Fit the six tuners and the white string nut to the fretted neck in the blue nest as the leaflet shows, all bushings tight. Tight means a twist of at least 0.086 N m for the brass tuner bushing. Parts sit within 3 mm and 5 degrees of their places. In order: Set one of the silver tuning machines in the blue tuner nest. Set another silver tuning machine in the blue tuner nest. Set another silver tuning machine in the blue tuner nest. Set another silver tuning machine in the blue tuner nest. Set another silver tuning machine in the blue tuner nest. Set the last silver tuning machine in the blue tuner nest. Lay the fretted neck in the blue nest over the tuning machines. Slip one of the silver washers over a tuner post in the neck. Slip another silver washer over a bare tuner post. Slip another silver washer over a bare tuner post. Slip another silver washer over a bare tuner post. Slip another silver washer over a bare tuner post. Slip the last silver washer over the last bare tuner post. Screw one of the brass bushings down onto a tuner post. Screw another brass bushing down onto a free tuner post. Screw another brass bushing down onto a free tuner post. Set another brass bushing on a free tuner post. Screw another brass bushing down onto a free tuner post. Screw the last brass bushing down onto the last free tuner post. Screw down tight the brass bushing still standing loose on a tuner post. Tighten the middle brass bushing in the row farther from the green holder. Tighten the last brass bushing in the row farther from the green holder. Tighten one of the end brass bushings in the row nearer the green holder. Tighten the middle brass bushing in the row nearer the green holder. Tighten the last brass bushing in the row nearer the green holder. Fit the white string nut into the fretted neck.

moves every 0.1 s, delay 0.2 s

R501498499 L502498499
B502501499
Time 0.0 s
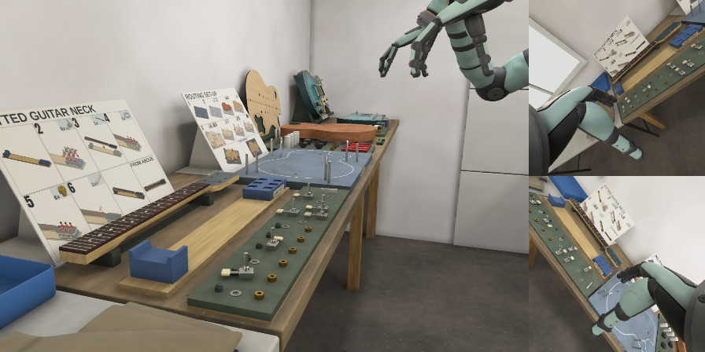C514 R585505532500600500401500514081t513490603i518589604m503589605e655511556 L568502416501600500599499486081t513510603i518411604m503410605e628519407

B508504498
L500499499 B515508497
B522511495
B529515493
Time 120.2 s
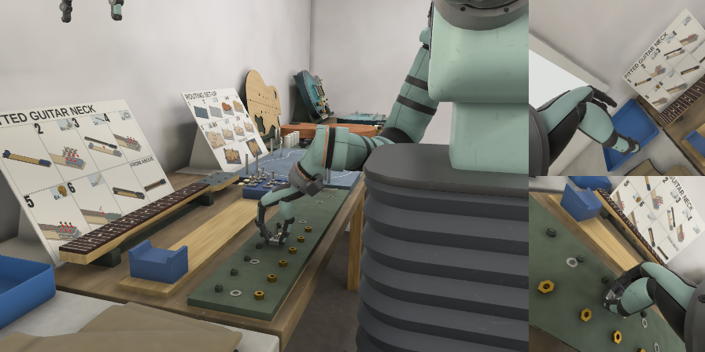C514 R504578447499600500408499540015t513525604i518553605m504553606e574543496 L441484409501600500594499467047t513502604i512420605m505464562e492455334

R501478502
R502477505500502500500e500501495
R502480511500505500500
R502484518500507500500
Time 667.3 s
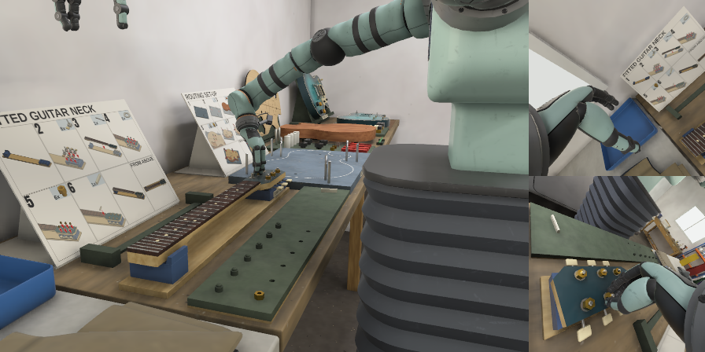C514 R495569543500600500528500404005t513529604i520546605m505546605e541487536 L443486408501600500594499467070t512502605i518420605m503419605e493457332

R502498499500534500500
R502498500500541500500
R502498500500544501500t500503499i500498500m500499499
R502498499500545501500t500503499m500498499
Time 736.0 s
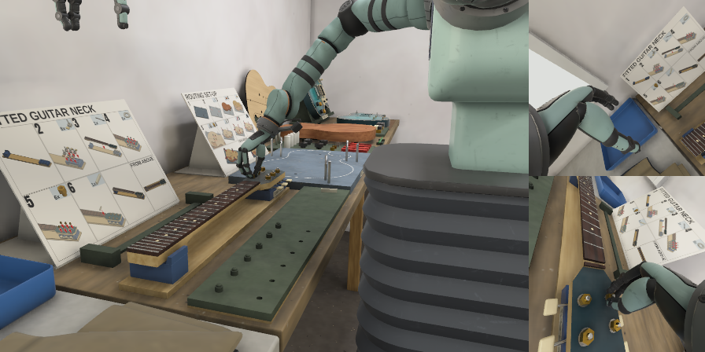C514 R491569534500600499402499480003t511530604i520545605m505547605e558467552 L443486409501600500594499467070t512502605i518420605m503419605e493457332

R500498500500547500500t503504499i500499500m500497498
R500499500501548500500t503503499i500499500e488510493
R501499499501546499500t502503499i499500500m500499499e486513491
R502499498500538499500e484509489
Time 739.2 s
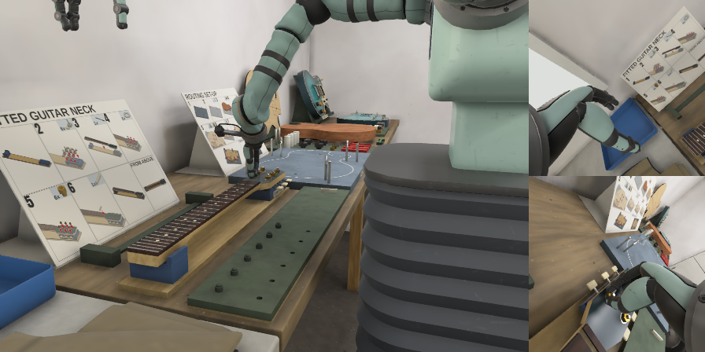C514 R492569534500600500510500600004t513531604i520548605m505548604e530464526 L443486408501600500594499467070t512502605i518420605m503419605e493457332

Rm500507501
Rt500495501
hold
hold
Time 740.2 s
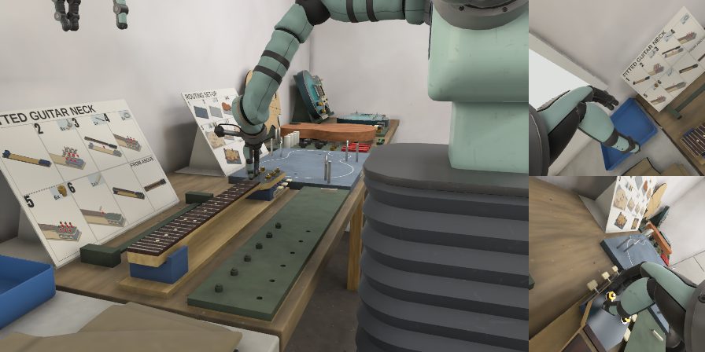C514 R492569534500600500509500600021t513522605i520556605m505556605e530464526 L443486408501600500594499467070t512502605i518420605m503419605e493457332

R502492501500486501500e512498516
R502491502500484500500e514500518
R502492503500483500500e517503521
R503494506500482500500e520503522
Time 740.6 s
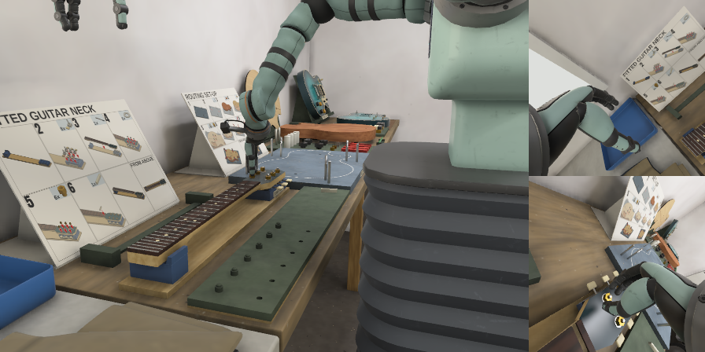C514 R492566535500600500489500599021t513522605i520556605m505556605e535463533 L443486408501600500594499467070t512502605i518420605m503419605e493456332

R505497509500482500500e521506522
R505497510500483501500e524506522
R506501511500483500500t500499500m500501500e524509521
R505497512500482501500
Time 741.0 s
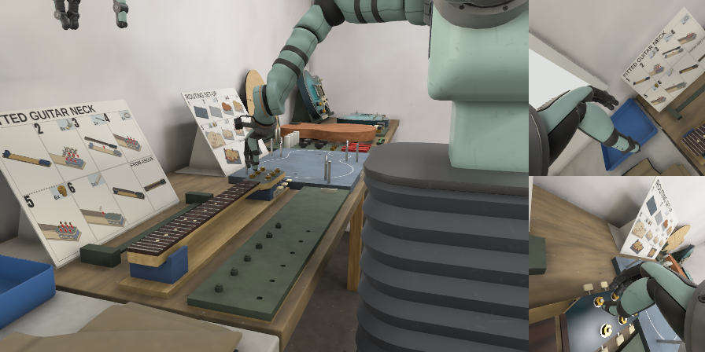C514 R493564539500600501460499591021t513522605i520557605m505556605e545466543 L443486408501600500594499467070t512502605i518420605m503419605e493457332

R506500511499482501500
R505497511499483500500
R505499511500483500500
R505499511500482501500
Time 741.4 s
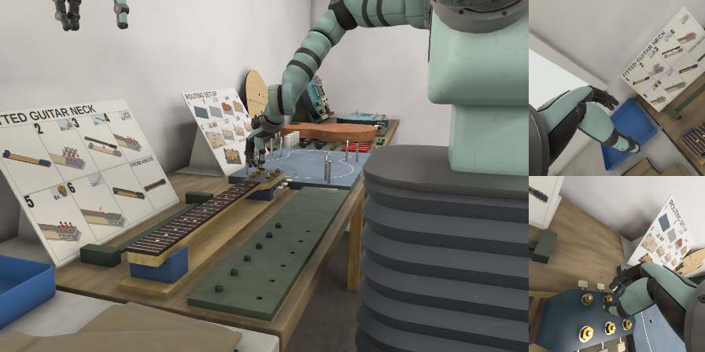C514 R494564543500600500439500579022t513522605i520557605m505557605e554465549 L443486409501600500594499467070t512502605i518420605m503419605e493457332

R505498511500482500500
R506498511500483500500
R505498511500483501500e512496505
R505499511499483501500
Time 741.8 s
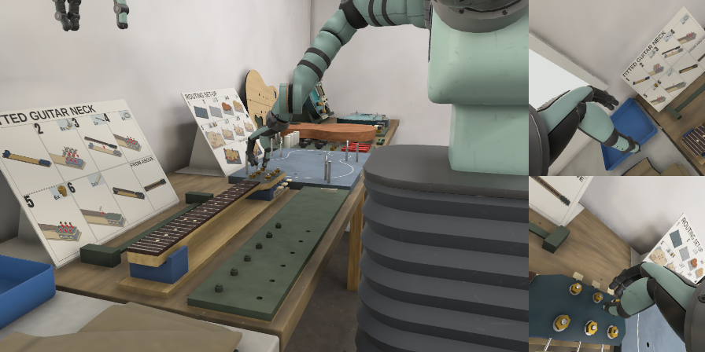C514 R496564548500600500419500559023t513522605i520557605m505557605e561464553 L443486409501600500594499467070t512502605i518420605m503419605e493457332

R505500510500483500500
R504502507500483500500
R502501505500482500500
R502503503500483500500
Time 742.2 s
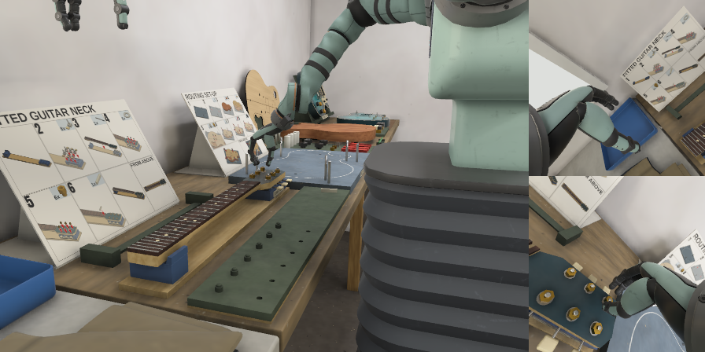C514 R498565552499600500407499536023t513522605i520557605m505557605e566463555 L443486409501600500594499467070t512502605i518420605m503419605e493457332

R502505500500483500500
R501504499499484500500
R501504500499485500500
R501503500500489501500
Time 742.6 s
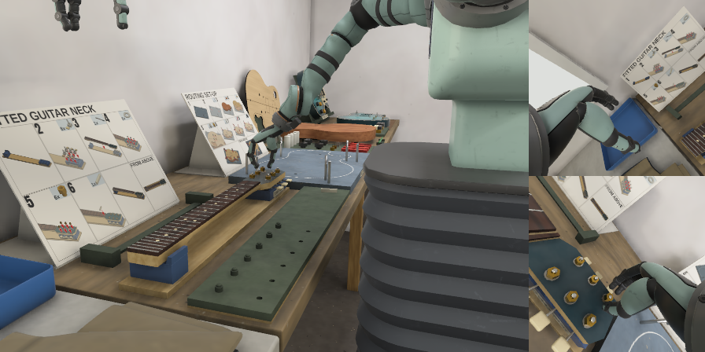C514 R498567553500600499400500510023t513522605i520557605m505557605e567465556 L443486409501600500594499467070t512502605i518420605m503419605e493457332

R500501499500494501500
R501499499500497500500
hold
hold
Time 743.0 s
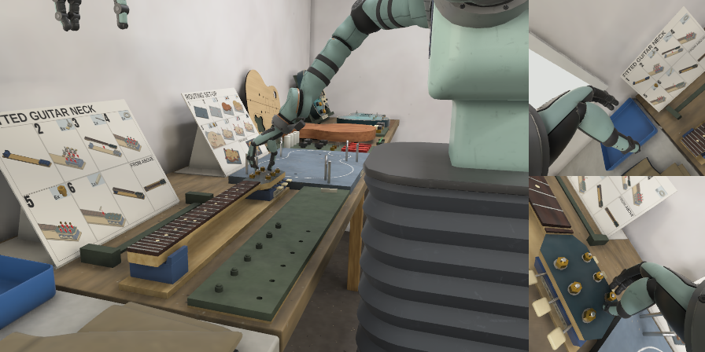C514 R498569553500600499400500498023t513522605i520557605m505557605e568467556 L443486409501600500594499467070t512502605i518420605m503419605e493456332

hold
hold
R500499500500495500500t500501500m500499500
R500499500500489500500
R501499499500483500500
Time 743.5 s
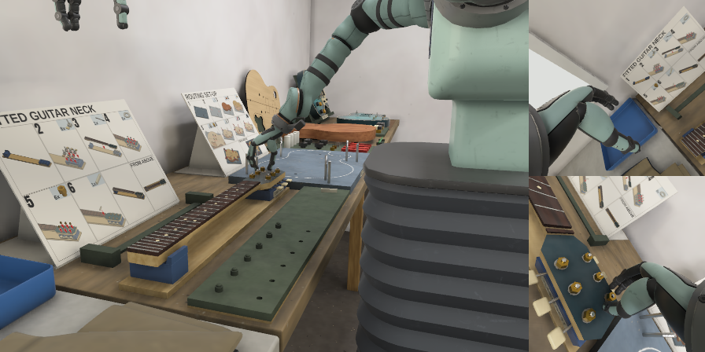C514 R498569553500600499400500495022t513522605i520557605m505557605e568467556 L443486409501600500594499467070t512502605i518420605m503419605e493456332

R501498499500479500500
R501498500500478500500
R501499500500478500500
R501499499500478500500
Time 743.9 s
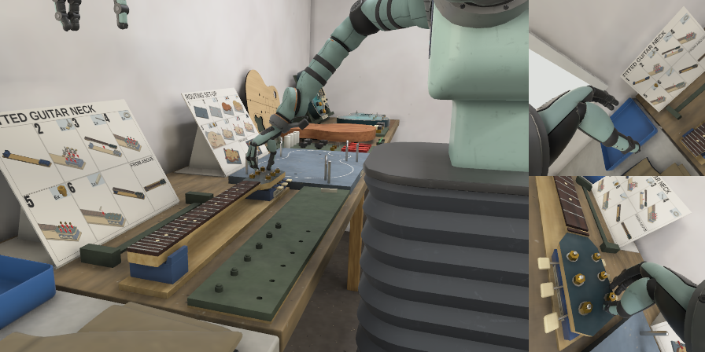C514 R498569553500600499406500465021t513522605i520557605m505556605e567469556 L443486409501600500594499467070t512502605i518420605m503419605e493456332

R501498499500478500500
R501498500500479500500
R501498499500478500500
R501498499500478500500
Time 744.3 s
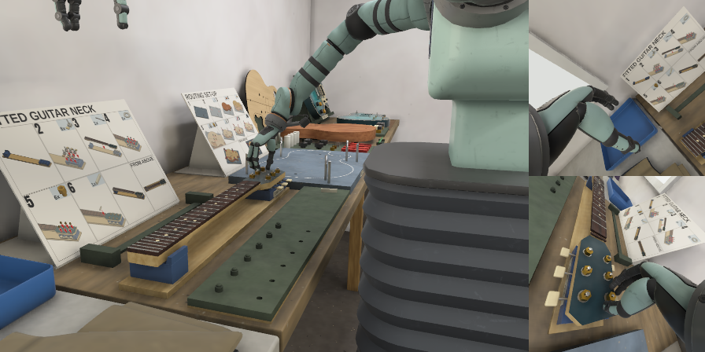C514 R498569553500600500423500436021t513522605i520557605m505556605e564472554 L443486409501600500594499467070t512502605i518420605m503419605e493456332

R500499499500478500500
R500499499500478500500
R501498500500478500500
R501498500500479500500
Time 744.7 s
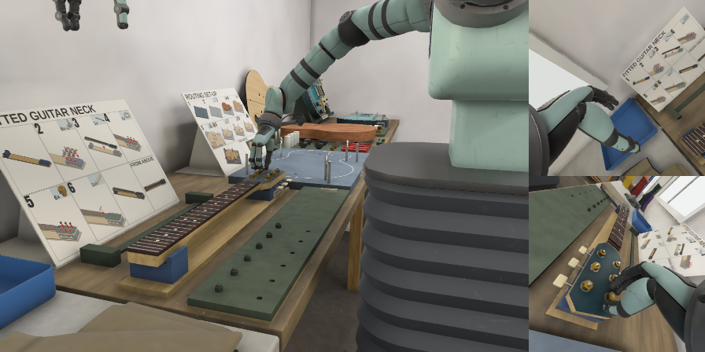C514 R498569552500600499450499413021t513522605i520557605m505556605e558477551 L443486409501600500594499467070t512502605i518420605m503419605e493456332

R501499499500479500500
R501499498500478500500
R501498498501478500500
R501498499501478500500
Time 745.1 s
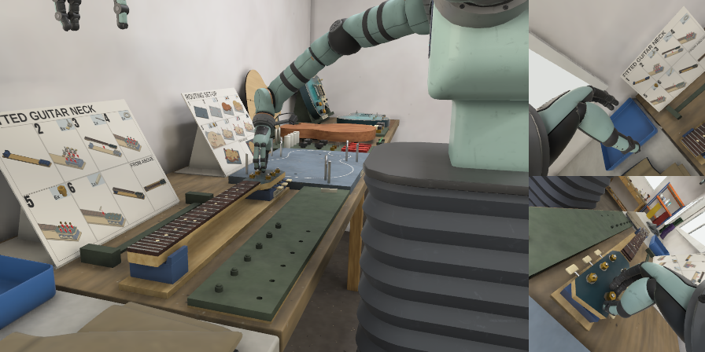C514 R498569553500600499482499402021t513522605i520557605m505556605e551483546 L443486409501600500594499467070t512502605i518420605m503419605e493456332

R501499499500479499500
R501499499500482499500e484524478
R501498499501487500500e489520482
R502498498500493500500e493514487
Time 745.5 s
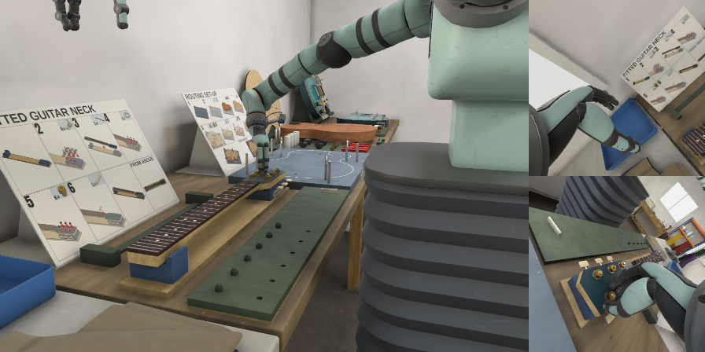C514 R498569553500600499513499401021t513522605i520557605m505556605e543491537 L443486409501600500594499467070t512502605i518420605m503419605e493457332

Re497505493
hold
Rt500503500i500497500m500497500
Rt500505500i500495500m500495500
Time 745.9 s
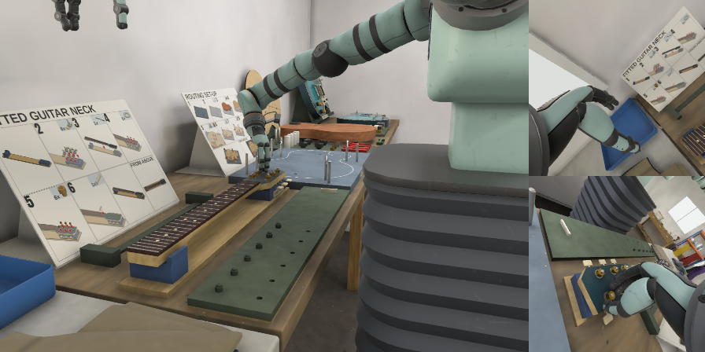C514 R498569553500600499519499402021t513522605i520557605m505556605e542495534 L443486408501600500594499467070t512502605i518420605m503419605e493457332

Ri500494500
Rt500505500i500494500m500495500
Rt500505500i500495500m500496500
Rt500503499i499498499m500499499
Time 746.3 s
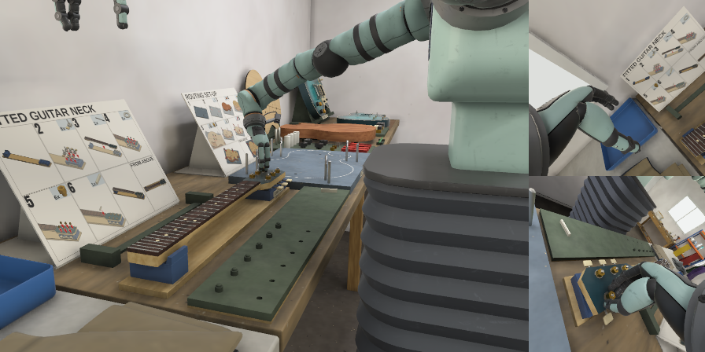C514 R498569553500600499519499402011t513527605i520551606m505551605e542495534 L443486409501600500594499467070t512502605i518420605m503419605e493457332

Rt500507497i499497498m500498498
Rt501509497i499496498m500498498
Rt501508497
Rt501506498m500498500
Rt501504499i499496499m500499500
hold
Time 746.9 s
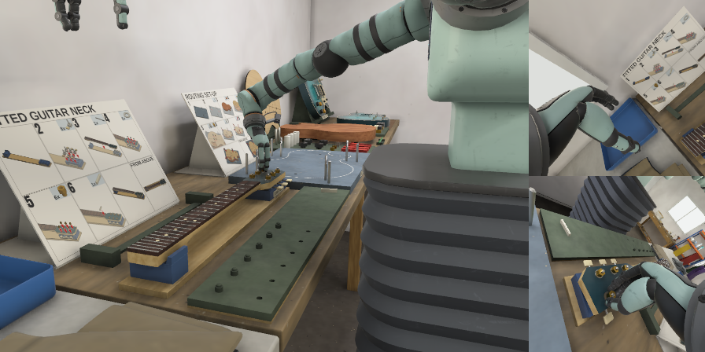C514 R498569553500600499519499402007t513529604i520550605m505548604e542495534 L443486409501600500594499467070t512502605i518420605m503419605e493457332

hold
Rt501505499
R502498499
R502499499501504500500e503494506
R502499499501508500500e507484515
R503499498500512500500
R502499499499517501500
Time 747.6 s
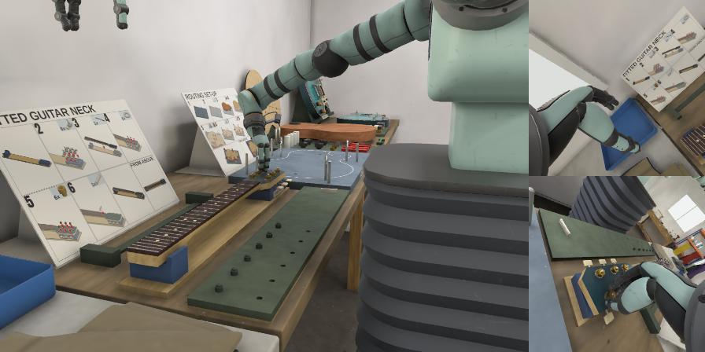C514 R498569553501600500515500401007t513529604i520550605m505548604e543491537 L443486408501600500594499467070t512502605i518420605m503419605e493457332

R502499499500521501500t502507498m500498499
R502499499500526500500t503508498i499496499m500497499
R502498499499534500500t501506498m500498500
R502498499499542501500t501505498
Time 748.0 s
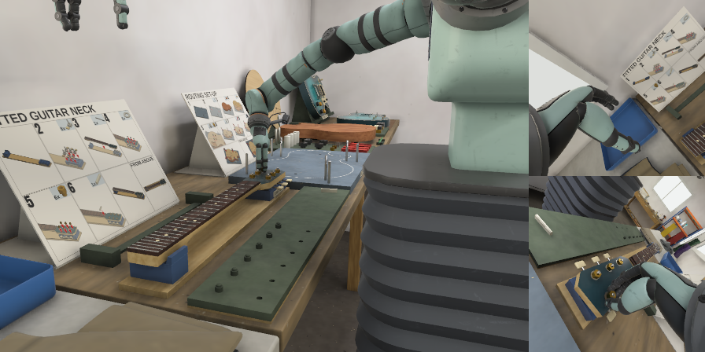C514 R498569553500600500487500401004t512531604i520548605m505547604e551483546 L443486409501600500594499467070t512502605i518420605m503419605e493457332

R502498499500546501500t501507498i500497499m500498500
R502498499500547500500t502506498
R501498498499547500500
R501499498499547501500t503506498i499497499
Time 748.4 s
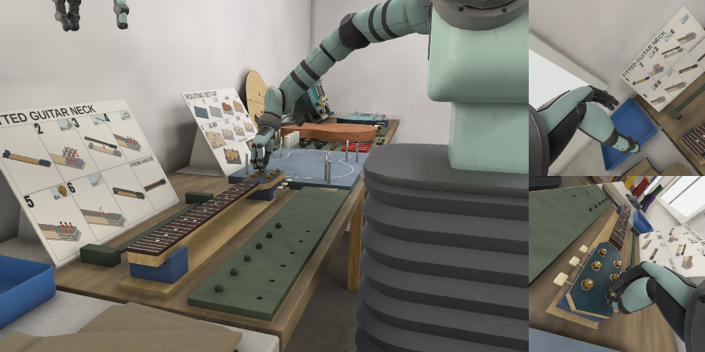C514 R498569553500600500430500429001t510533603i520547605m505546604e565473555 L443486409501600500594499467070t512502605i518420605m503419605e493457332

R501499498500547501500t503505499
R501499498500547500500
R500499498500546500500e490493496
R500500498500546499500t504506499
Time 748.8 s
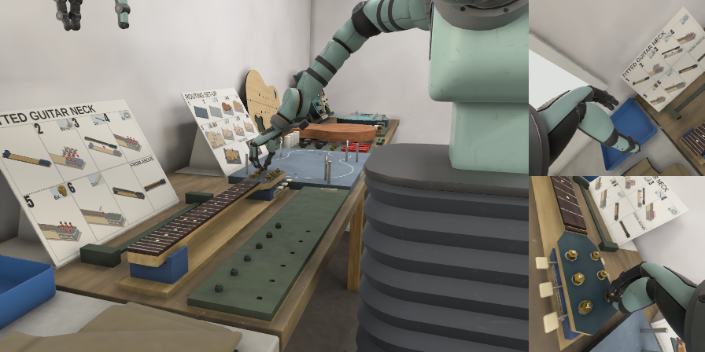C514 R498569553499600499400499494000t510534603i520546604m505545604e567467556 L443486409501600500594499467070t512502605i518420605m503419605e493457332

R501500499500547499500m500499499
R500499498501547500500
R500499499501547499500t504504499i500498500e475507488
R499500499501547499500t503502499i500499500m500501501e470506484
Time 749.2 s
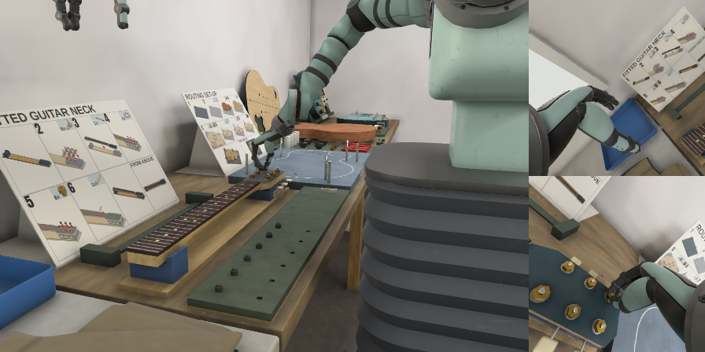C514 R498569553498600499427500568000t510534603i520546604m505544603e562468554 L443486409501600500594499467070t512502605i518420605m503419605e493457332

R499500499501547499500t503501500m500502501e469507482
R499499499501545499500m500501501e471508481
R499499499501537499500t502501500i500499500e477507483
R500499499500528500500m500500501e482506486
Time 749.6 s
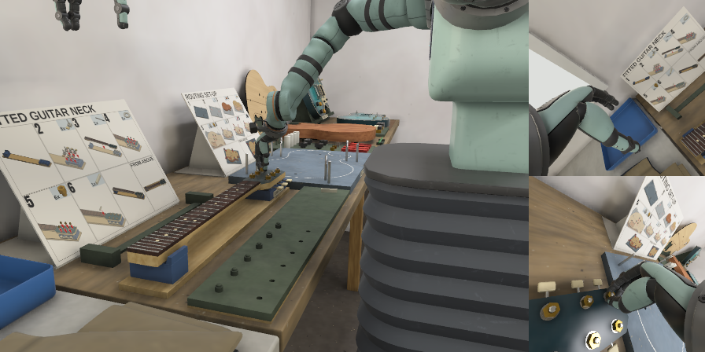C514 R499569553499600500481500598000t510533604i520546605m505545604e550470547 L443487408501600500594499467070t512502605i518420605m503419605e493457332

R500500500500516500500t503501500m501501500
Rt502500500
hold
hold
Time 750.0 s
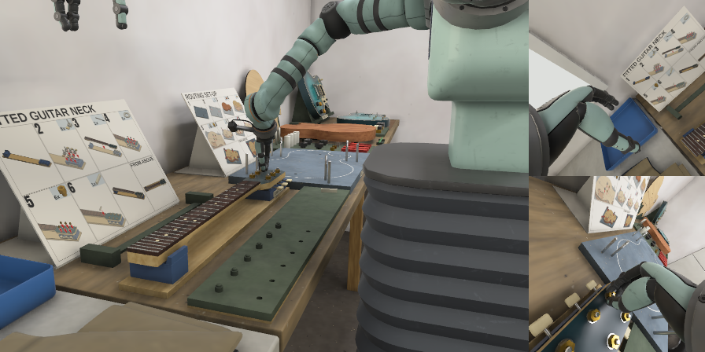C514 R498569553499600500515500599001t512532604i520546605m505546604e546472543 L443486408501600500594499467070t512502605i518420605m503419605e493457332

Ri500501500m500500501
Rt501498500i500503501m500502501
Rt501494501i501507501m500506501
Rt501491500i500510500m500509500
Ri501510500m500509500
Ri500506500
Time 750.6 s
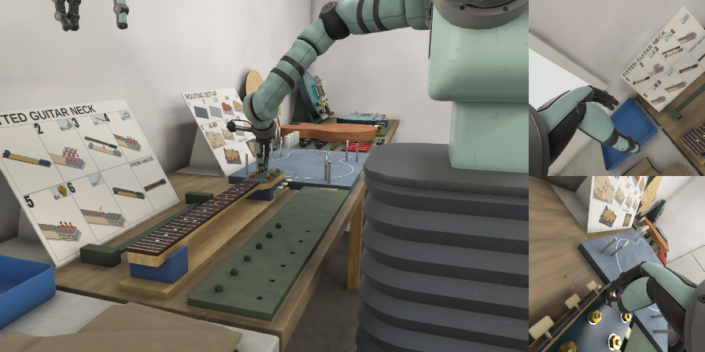C514 R498569553499600500515500599008t513529605i520549605m506550605e545472543 L443486408501600500594499467070t512502605i518420605m503419605e493457332

Rm500502500
Ri499500500
R501498499500499500500
R501498500500492500500
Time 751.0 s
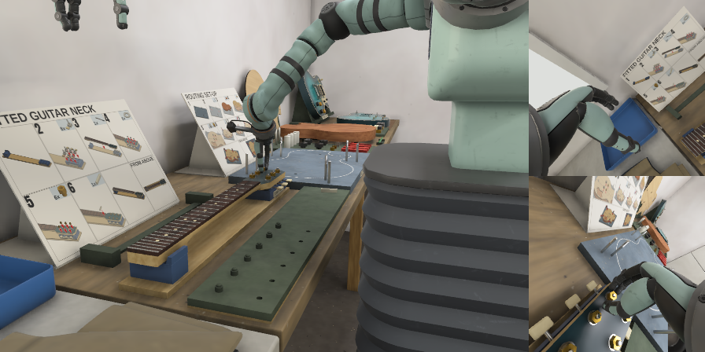C514 R498569553499600500515500599021t513523604i520556605m506556605e546472543 L443486409501600500594499467070t512502605i518420605m503419605e493457332

R501499500500485500500
R502499500500480500500
R502498500500476501500
R501498500500469501500
